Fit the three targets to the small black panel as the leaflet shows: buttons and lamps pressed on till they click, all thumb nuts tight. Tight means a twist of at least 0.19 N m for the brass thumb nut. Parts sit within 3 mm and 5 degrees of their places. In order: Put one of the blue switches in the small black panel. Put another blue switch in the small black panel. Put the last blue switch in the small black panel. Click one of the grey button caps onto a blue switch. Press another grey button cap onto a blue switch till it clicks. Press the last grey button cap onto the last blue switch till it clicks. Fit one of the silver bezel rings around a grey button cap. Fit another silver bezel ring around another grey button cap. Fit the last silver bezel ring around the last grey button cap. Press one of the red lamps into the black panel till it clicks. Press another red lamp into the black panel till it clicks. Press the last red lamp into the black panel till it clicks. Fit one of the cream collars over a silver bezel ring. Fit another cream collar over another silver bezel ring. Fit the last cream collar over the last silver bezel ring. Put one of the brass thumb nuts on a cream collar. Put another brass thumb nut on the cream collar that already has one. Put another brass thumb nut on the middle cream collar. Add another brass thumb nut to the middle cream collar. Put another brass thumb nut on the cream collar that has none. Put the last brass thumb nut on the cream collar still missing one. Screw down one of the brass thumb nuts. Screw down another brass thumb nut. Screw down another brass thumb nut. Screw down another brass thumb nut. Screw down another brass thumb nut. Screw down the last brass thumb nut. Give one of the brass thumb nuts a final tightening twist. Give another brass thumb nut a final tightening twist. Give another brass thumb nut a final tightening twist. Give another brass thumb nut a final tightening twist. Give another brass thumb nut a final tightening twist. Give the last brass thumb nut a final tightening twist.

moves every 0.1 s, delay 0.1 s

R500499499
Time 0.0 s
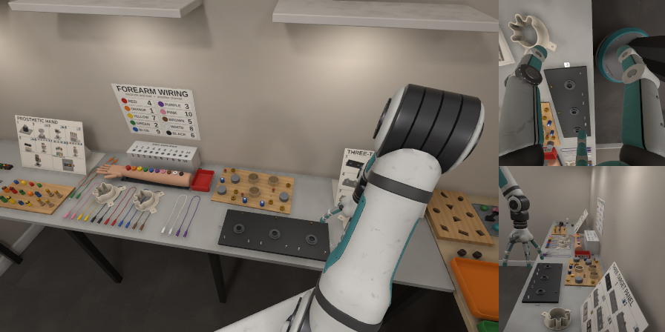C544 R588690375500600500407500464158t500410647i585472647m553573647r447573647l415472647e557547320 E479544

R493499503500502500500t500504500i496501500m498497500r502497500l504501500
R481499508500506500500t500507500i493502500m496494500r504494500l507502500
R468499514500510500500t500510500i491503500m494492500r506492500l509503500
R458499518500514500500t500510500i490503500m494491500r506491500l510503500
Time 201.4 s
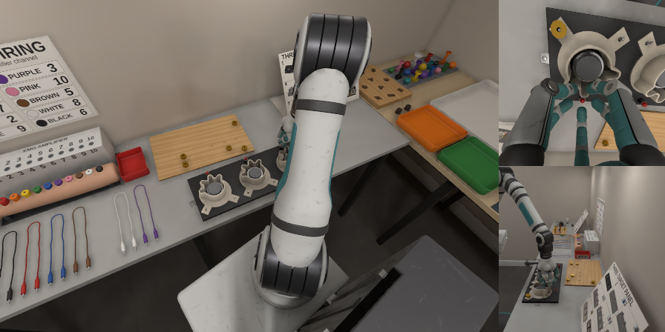C553 R536683419494600501408494538033t500475647i523493646m515520647r485520647l477493647e527552345 E463554

R459499532500502499500
R459499532500502499500
R458499532500502499500
R458499532500502499500
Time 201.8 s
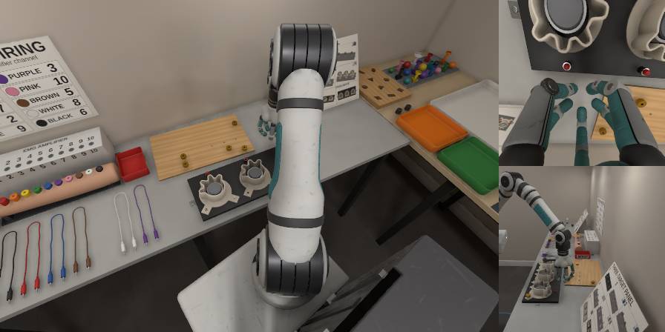C553 R518683434497600500409497541033t500475647i523493646m515520647r485520647l477493647e519560353 E463554

R459499532500503499500
R459499533
R458500533501502500500
R459500531501502499500
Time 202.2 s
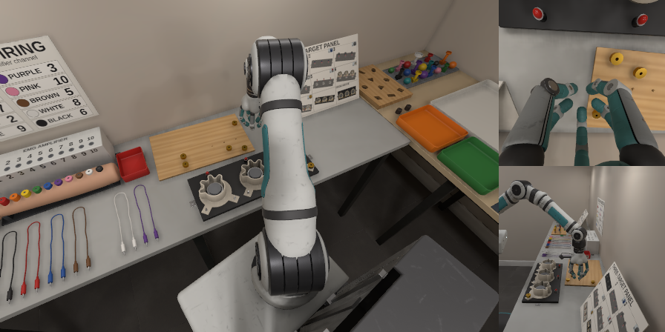C553 R500683448498600500410499544034t500475647i523493646m515520647r485520647l477493647e510572361 E463554

R463501528500502499500
R469502524500502499500
R479507517
R488510509501501500500
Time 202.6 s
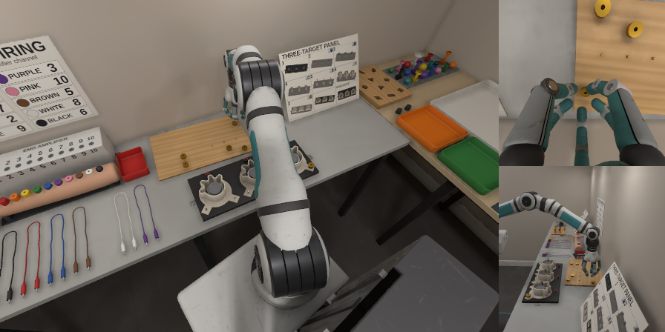C553 R485684460501600499412501547034t500475647i523493646m515520647r485520647l477493647e503586367 E463554

R495508503
hold
hold
hold
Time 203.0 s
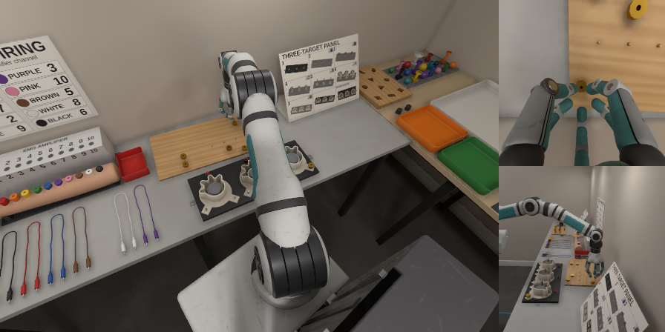C553 R483687462500600500412500548034t500475647i523493646m515520647r485520647l477493647e502589368 E463554

hold
hold
R501499499
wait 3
R501506498
R502515498
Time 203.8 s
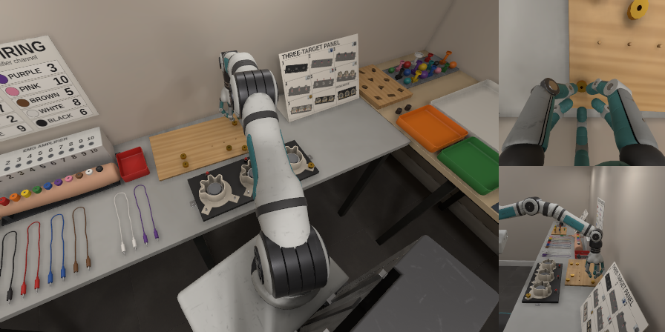C553 R483689462500600500412500548034t500475647i523493646m515520647r485520647l477493647e503589368 E463554

R501521499
R500521500
R500516499
R500509499
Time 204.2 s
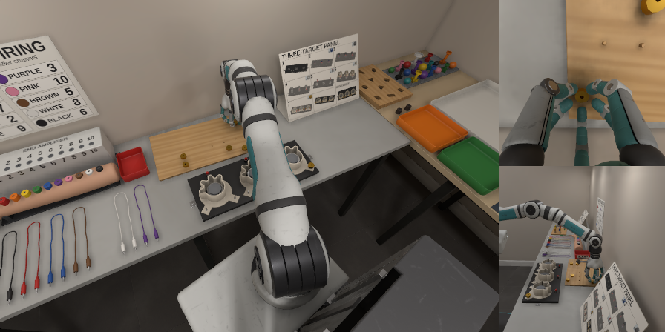C553 R483697462500600500412500548034t500475647i523493646m515520647r485520647l477493647e502594370 E463554

R501504499
hold
hold
Rt500502500i499500500m498498500r501498500l502500500
Rt500506500i495501500m496495500r503496500l505501500
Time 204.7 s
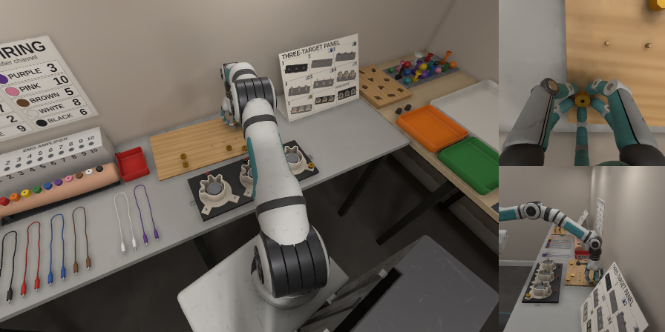C553 R484698462500600500412500548033t500476647i523493646m515520647r485520647l477493647e502595370 E463554

Rt500509500i492502500m494493500r505493500l508503500
Rt500505500i490503500m496495500r503496500l505502500
Rt500506500i495502500m496495500r504495500l505502500
Rt500503499i498501499m498496498r502497499l503501499
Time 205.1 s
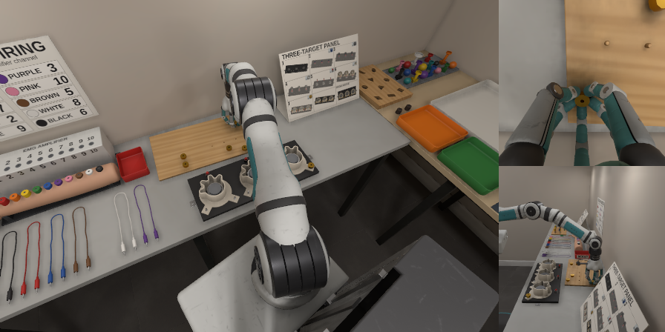C553 R483698462500600500412500548022t500482647i518494648m511515648r488516648l482494647e502595370 E463554

R500499499t500507496i493503495m494491494r506492495l509503495
Rt500510494i487505491m491487490r509488491l514504491
Rt500512493i485505490m490486489r510487490l516505490
Rt500508496i490504494m493490493r507491494l510503494
Ri491504495m493490494r507492495l510503495
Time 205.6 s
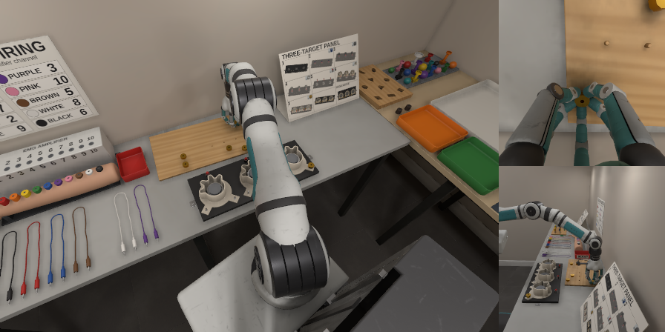C553 R483698462500600500412500548018t500484646i516494646m510514646r489514646l484495646e502595370 E463554

hold
hold
R500489499
R500478499
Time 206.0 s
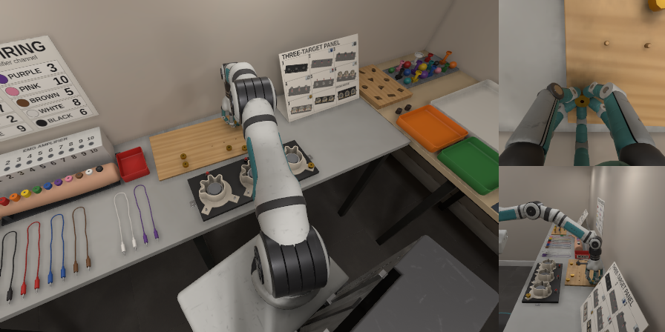C553 R483698462500600500412500548019t500483647i517494646m510514647r489514647l484495646e502594370 E463554

R500468499
R500464499
R500467498
R500474498
